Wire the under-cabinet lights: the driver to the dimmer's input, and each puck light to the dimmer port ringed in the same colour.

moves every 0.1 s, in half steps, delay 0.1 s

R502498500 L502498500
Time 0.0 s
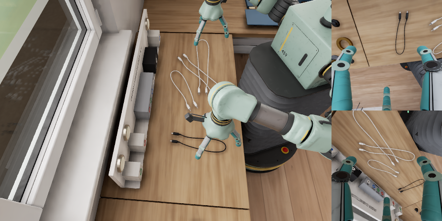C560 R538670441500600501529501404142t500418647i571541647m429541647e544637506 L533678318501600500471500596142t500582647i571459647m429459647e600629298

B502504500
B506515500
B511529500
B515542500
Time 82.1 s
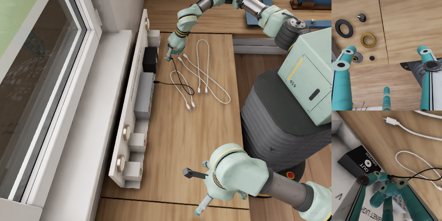C560 R495719455467594497538510408014t500492644i482490595m488512651e570661501 L530678277501600500471501596142t500582647i571459647m429459647e597629256

R462560534504496500500
R474542520e478506484
R486522510
hold
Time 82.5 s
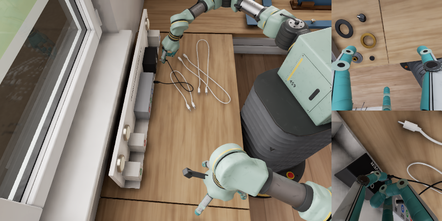C560 R488730461468595497540511409014t500492644i482490595m488512651e568663499 L530678277501600500471501596142t500582647i571459647m429459647e597629256

hold
hold
hold
hold
R502496498500498500500
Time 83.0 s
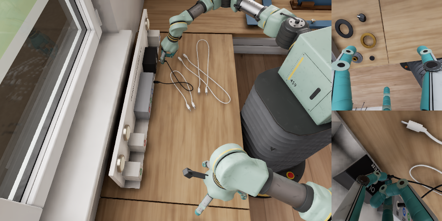C560 R487732462467595498540512409014t500492644i482490595m488512651e567663499 L530678277501600500471501596142t500582647i571459647m429459647e597629256

hold
hold
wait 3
R498496502500502498500
R496498504500504496500
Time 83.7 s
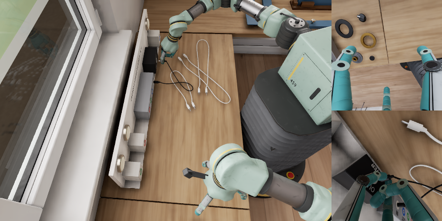C560 R487732462468595497541512410014t500492644i482490595m488512651e567663499 L530678277501600500471501596142t500582647i571459647m429459647e597629256

R494498506498504494500
R494500506498504494500
R492498506
R492498502
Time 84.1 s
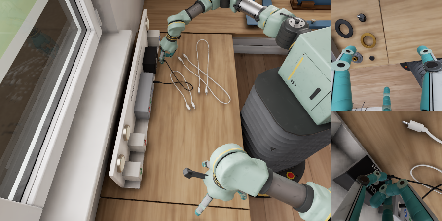C560 R486732463470595497540510409014t500492644i482490595m488512651e565663498 L530678277501600500471501596142t500582647i571459647m429459647e597629256

hold
hold
R500496500
hold
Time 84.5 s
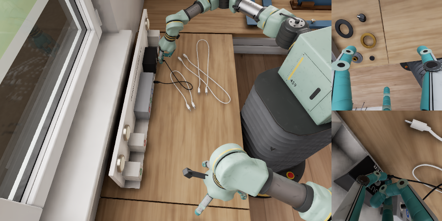C560 R485732463471596497539509408014t500492644i482490595m488512651e564663497 L530678277501600500471501596142t500582647i571459647m429459647e597629256

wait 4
R504496496
hold
R504496496
hold
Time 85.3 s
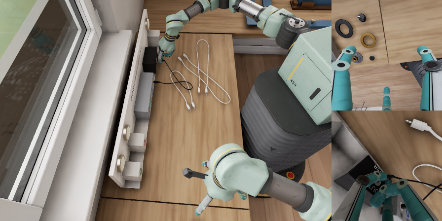C560 R485732463471596497539509408014t500492644i482490595m488512651e564663497 L530678277501600500471501596142t500582647i571459647m429459647e597629256

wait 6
R502496500
R500496502
hold
hold
hold
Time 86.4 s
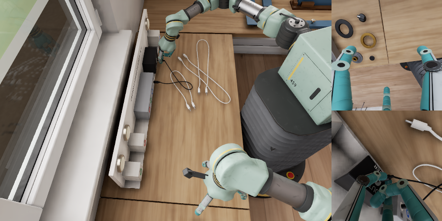C560 R484732463471596497539509408014t500492644i482490595m488512651e564663497 L530678277501600500471501596142t500582647i571459647m429459647e597629256

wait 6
R500494500
R498494500
hold
R496496500
R496496500
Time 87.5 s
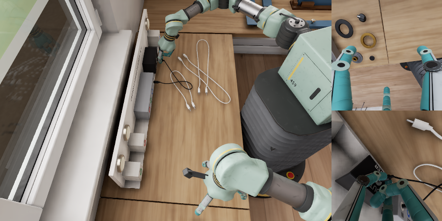C560 R484732464471596497539509408014t500492644i482490595m488512651e564663497 L530678277501600500471501596142t500582647i571459647m429459647e597629256

R496496500
hold
R498496500
R496496500
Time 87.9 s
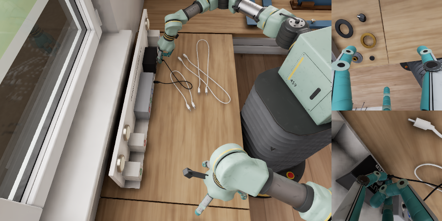C560 R483732464471596497539509408014t500492644i482490595m488512651e564663496 L530678277501600500471501596142t500582647i571459647m429459647e597629256

hold
R496496500
R496496500
hold
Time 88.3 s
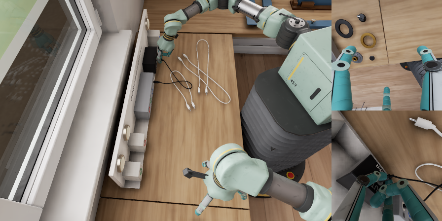C560 R483732464471596497539509408013t500493644i482490595m489513651e563663496 L530678277501600500471501596142t500582647i571459647m429459647e597629256

hold
R498496498
hold
hold
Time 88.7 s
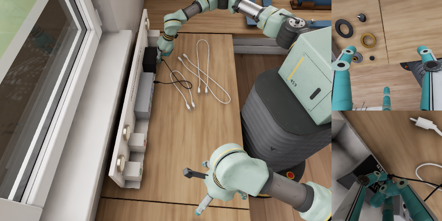C560 R482732464471596497539509408013t500493644i482490595m490513650e563663496 L530678277501600500471501596142t500582647i571459647m429459647e597629256

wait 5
R498496498500506500500
R496496496500512502500
R494494496502516502500
R494496496502516502500
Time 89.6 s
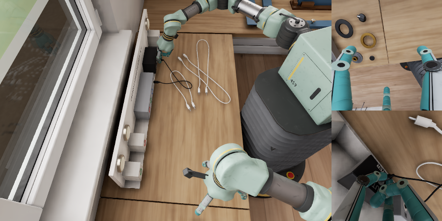C560 R482732464471596498536509407013t500493644i482490595m491513650e563663496 L530678277501600500471501596142t500582647i571459647m429459647e597629256

R496496496500512500500
hold
hold
R498496498
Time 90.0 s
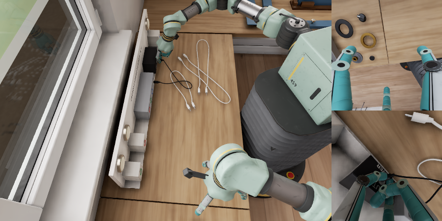C560 R482732464471596500530509405013t500493644i482490595m492514650e562663495 L530678277501600500471501596142t500582647i571459647m429459647e597629256

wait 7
R500496498
R502496498
R504498498
R506498498
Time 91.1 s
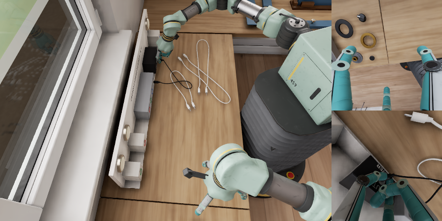C560 R482732464471596500530509405013t500492644i482490595m492513650e562663495 L530678277501600500471501596142t500582647i571459647m429459647e597629256

R508498498
R508498498
R508498500
hold
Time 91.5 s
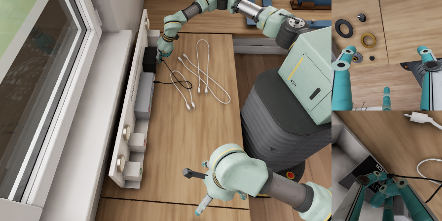C560 R482732463471596500530509405013t500492644i482490595m491513650e562663495 L530678277501600500471501596142t500582647i571459647m429459647e597629256

hold
hold
Rt500491499m492504500
Rt500489501m491500500
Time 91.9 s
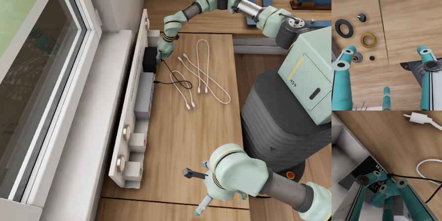C560 R482732463471596500530509405013t500491644i482490595m491512650e562663495 L530678277501600500471501596142t500582647i571459647m429459647e597629256

Rt500489501m489497500
Rt500489500m490500499
Rt500489500m496501498
Rt500492499m501501498
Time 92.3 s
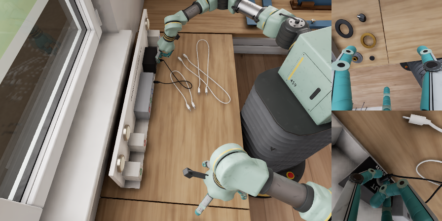C560 R483732464471596500530509405027t500479645i482490595m480511650e563663496 L530678277501600500471501596142t500582647i571459647m429459647e597629256

Rt500498498m502501497
Rt500502498m503500498
R502496498t500503497m500500499
Rt500503497
hold
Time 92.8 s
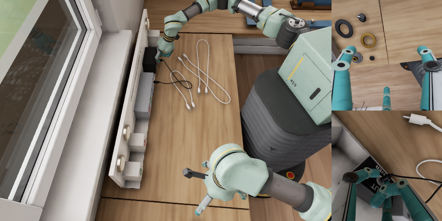C560 R483732463471596500530509405029t500475641i482490595m482512646e563663496 L530678277501600500471501596142t500582647i571459647m429459647e597629256

Rt500502499m499499500
hold
hold
Rm498499501
hold
Rm497499501
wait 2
R506498500496498504500m498499500
R512498500492496508500m498499499
R518498498488494510500
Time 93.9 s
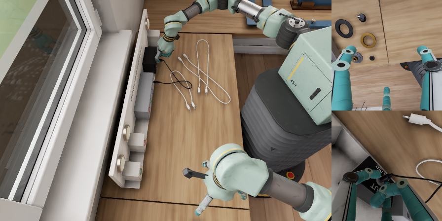C560 R483732463471596500530509405028t500477640i482490595m480511647e563663496 L530678277501600500471501596142t500582647i571459647m429459647e597629256

R520498498488492510500m500500499
R520498498486492510500m501501500
R520498502486492510500
R520500504486492512500
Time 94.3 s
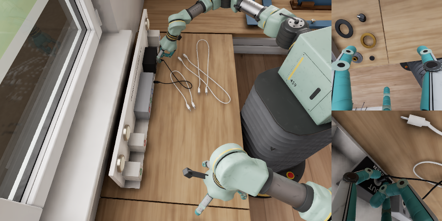C560 R485732463466594492533504406029t500477640i482490595m479511646e568664500 L530678277501600500471501596142t500582647i571459647m429459647e597629256

R518500504488492512500
R512498502490494508500
hold
R504496500
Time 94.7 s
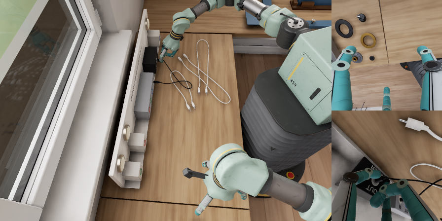C560 R488733464461591485537500407029t500477640i482490595m480511646e573664503 L530678277501600500471501596142t500582647i571459647m429459647e597629256

hold
hold
hold
hold
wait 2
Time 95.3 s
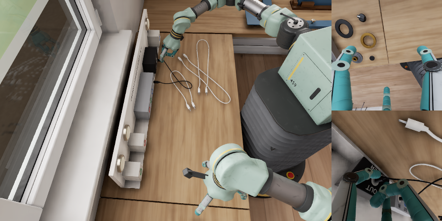C560 R488733464461590483538499407029t500477640i482490595m480511646e574664503 L530678277501600500471501596142t500582647i571459647m429459647e597629256

hold
R504496496
hold
R504498496
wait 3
R502496498t500511499m508496501
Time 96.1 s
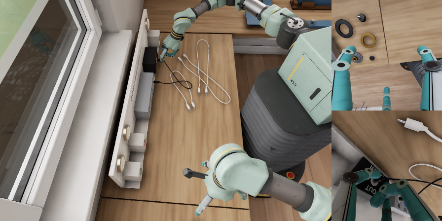C560 R488733463461590483538499407029t500477640i482490595m480511646e574664504 L530678277501600500471501596142t500582647i571459647m429459647e597629256

Rt500510503m507496501
Rt500511503m507496501
Rt500512500m508495499
Rt500512498m507496499
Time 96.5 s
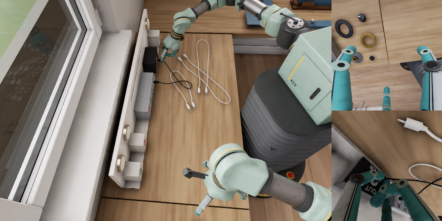C560 R488733463461590483538499407017t500487642i482490595m486508648e574664503 L530678277501600500471501596142t500582647i571459647m429459647e597629256

hold
Rt500511494m507495498
Rt500511493m510491495
hold
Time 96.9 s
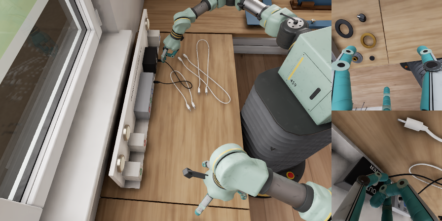C560 R488733463461590483538499407007t500498641i482490595m490507648e574664503 L530678277501600500471501596142t500582647i571459647m429459647e597629256

Rt500502498m505495497
Rt500499500m503497498
Rt500499501
Rm502497498
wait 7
Rt500497500m493504500
Rt500489502
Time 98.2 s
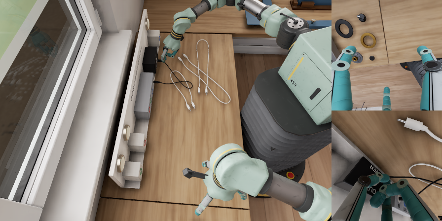C560 R488733463461590483538499407007t500498641i482490595m489507648e574664503 L530678277501600500471501596142t500582647i571459647m429459647e597629256

Rt500489502m493504499
Rt500489501m493504499
Rt500489500m494503499
Rt500491500
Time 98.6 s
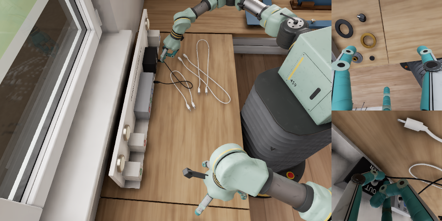C560 R488733463461590483538499407024t500483642i482490595m481511647e574664503 L530678277501600500471501596142t500582647i571459647m429459647e597629256

Rt500496499m498501500
Rt500500498
hold
hold
Rt500500499
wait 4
R502498498
R502502498
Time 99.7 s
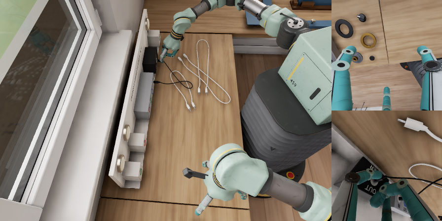C560 R488733463461590483538499407027t500480640i482490595m479512647e574664503 L530678277501600500471501596142t500582647i571459647m429459647e597629256

R504504498
R504506498
hold
hold
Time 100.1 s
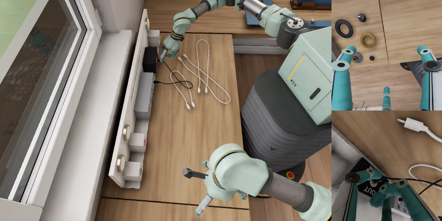C560 R488734463461590483538499407027t500480640i482490595m479512647e574665503 L530678277501600500471501596142t500582647i571459647m429459647e597629256

hold
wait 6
R500498498500488502500
R498498500500480502500
R498498500500480500500
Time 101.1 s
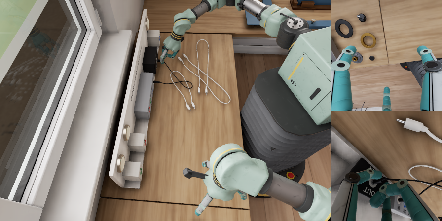C560 R488734463461590483539499408027t500480640i482490595m479512647e574665503 L530678277501600500471501596142t500582647i571459647m429459647e597629256

hold
R500496498500494500500
hold
R502494500
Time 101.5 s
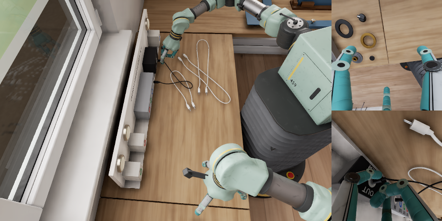C560 R488735463463590479546499411027t500480640i482490595m479512647e573665503 L530678277501600500471501596142t500582647i571459647m429459647e597629256

hold
Rt500511499m508496501
Rt500511502m507496501
Rt500511502m507496501
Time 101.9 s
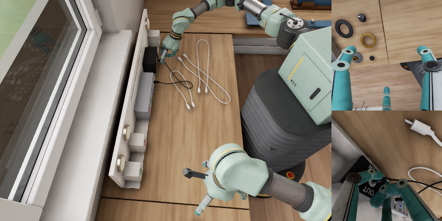C560 R488734463463590479547499412018t500488640i482490595m483510648e573665503 L530678277501600500471501596142t500582647i571459647m429459647e597629256

Rt500511500m508495500
Rt500508499m508495499
Rt500508497
Rt500511493m510493496
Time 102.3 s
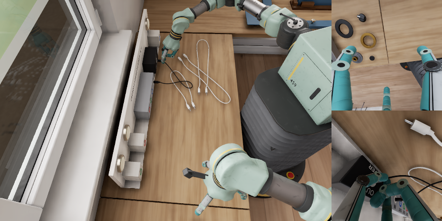C560 R488734463463590479547499412010t500495642i482490595m488508649e573665503 L530678277501600500471501596142t500582647i571459647m429459647e597629256

Rm511492495
hold
hold
Rt500508494
Rt500507495
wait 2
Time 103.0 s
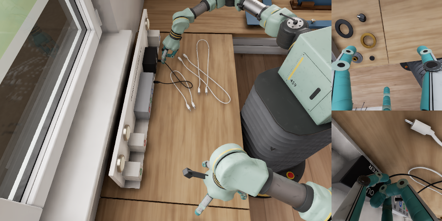C560 R488734463462590479547499412009t500497641i482490595m489509649e573665503 L530678277501600500471501596142t500582647i571459647m429459647e597629256

hold
R500494500
R498492500
hold
R496490500
R494492500
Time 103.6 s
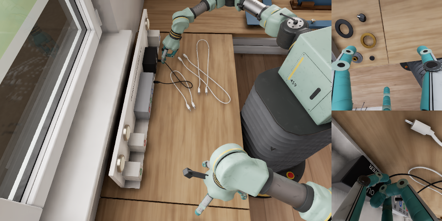C560 R488734463463590479547499412009t500497641i482490595m489509649e573665503 L530678277501600500471501596142t500582647i571459647m429459647e597629256

R492492500
R490494500
R490494500
R490494500
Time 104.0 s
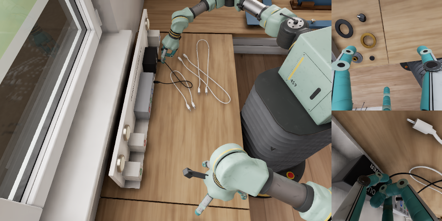C560 R487734464463591479547499412009t500497641i482490595m491511649e572665503 L530678277501600500471501596142t500582647i571459647m429459647e597629256

R492492500
hold
R494492498
hold
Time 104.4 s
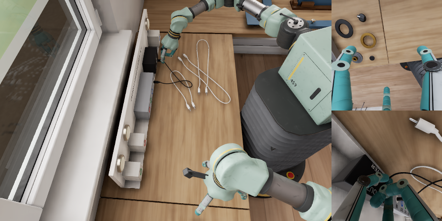C560 R486734464463591479547499412009t500497641i482490595m492512649e572665502 L530678277501600500471501596142t500582647i571459647m429459647e597629256

hold
hold
hold
hold
hold
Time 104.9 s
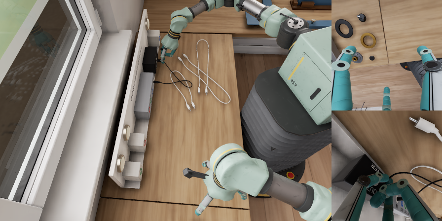C560 R486734464463591479547499412009t500497641i482490595m492512649e572665502 L530678277501600500471501596142t500582647i571459647m429459647e597629256

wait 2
R492492500
hold
R490492500
R490492498
R488492498
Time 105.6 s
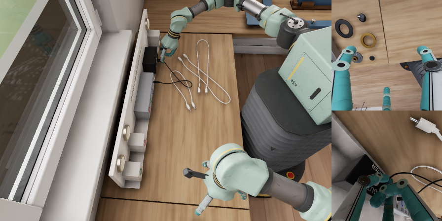C560 R486733464463591479547498412009t500498641i482490595m492513649e572665502 L530678277501600500471501596142t500582647i571459647m429459647e597629256

R488492498t500502497
R488492498
R486490500t500500497
Rt500501497
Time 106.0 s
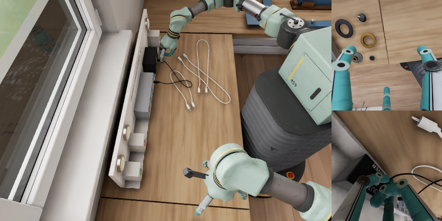C560 R485733464464591479547498412008t500498639i482490595m493513649e571665502 L530678277501600500471501596142t500582647i571459647m429459647e597629256

R488490500t500503496
Rt500505496
hold
hold
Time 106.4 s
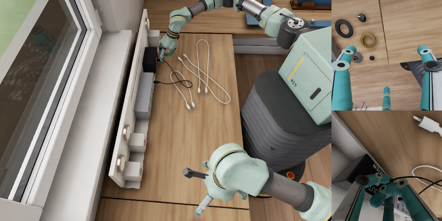C560 R485733464464591479547498412007t500499636i482490595m494513648e571665501 L530678277501600500471501596142t500582647i571459647m429459647e597629256

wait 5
R490492498
R488492496
R488494494
R488494494
R488494494
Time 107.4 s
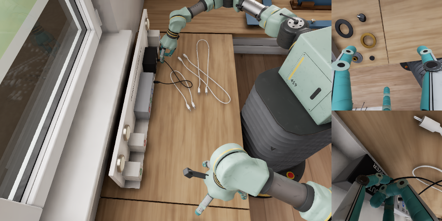C560 R484734464464591479547498412007t500500636i482490595m495513648e571665501 L530678277501600500471501596142t500582647i571459647m429459647e597629256

hold
hold
hold
hold
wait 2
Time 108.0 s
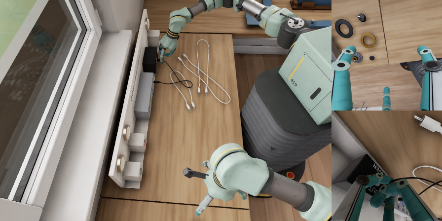C560 R484734464464591479547499412007t500500635i482490595m495513648e570665501 L530678277501600500471501596142t500582647i571459647m429459647e597629256

hold
R492494494
R498494494
R502496494
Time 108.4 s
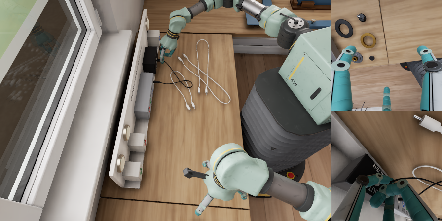C560 R484734464463591479547499412007t500500635i482490595m495513648e570665501 L530678277501600500471501596142t500582647i571459647m429459647e597629256

R506496494
R510496494
R512496496
Rt500500505
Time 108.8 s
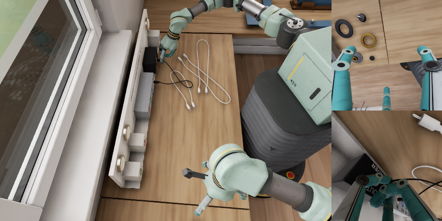C560 R485734463463590479547499412005t500499636i482490595m494510648e571665502 L530678277501600500471501596142t500582647i571459647m429459647e597629256

Rt500501505
Rt500503504
R504494498t500505500
Rt500506496
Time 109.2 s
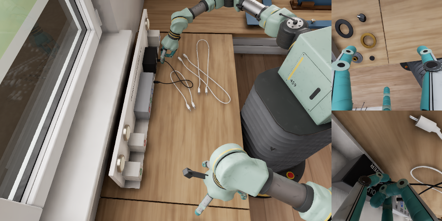C560 R486734463463590479547499412006t500498642i482490595m492508649e572665502 L530678277501600500471501596142t500582647i571459647m429459647e597629256

Rt500502497
hold
hold
Rt500490503m492505500
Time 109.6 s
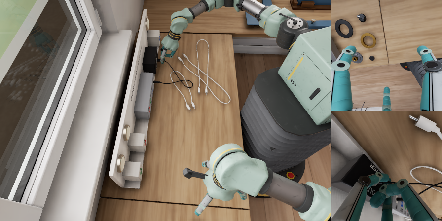C560 R486734463463590479547499412007t500497642i482490595m492507649e572665502 L530678277501600500471501596142t500582647i571459647m429459647e597629256

Rt500489501m493504500
Rt500489501m492503499
Rt500489501m491501499
Rt500489500m491501499
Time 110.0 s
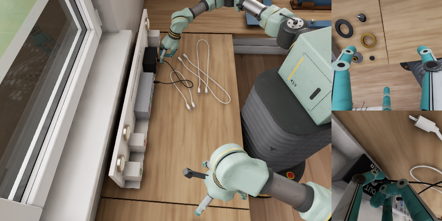C560 R486734463462590479547499412019t500486643i482490595m485511648e572665502 L530678277501600500471500596142t500582647i571459647m429459647e597629256

Rt500489500m491502499
Rt500491499m495503500
Rt500497498m499502500
hold
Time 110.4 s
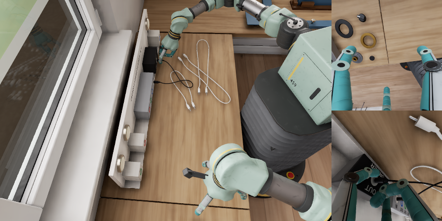C560 R486734463462590479547499412034t500472643i482490595m476513647e572665502 L530678277501600500471501596142t500582647i571459647m429459647e597629256

Rt500502498
hold
Rt500501499
Rt500501499
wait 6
R508496496500510500500
R512494496500518500500
R512494496500518500500
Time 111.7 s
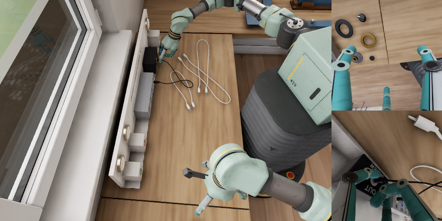C560 R487734463462590481543499410032t500475640i482490595m477514647e573665503 L530678277501600500471501596142t500582647i571459647m429459647e597629256

hold
hold
hold
hold
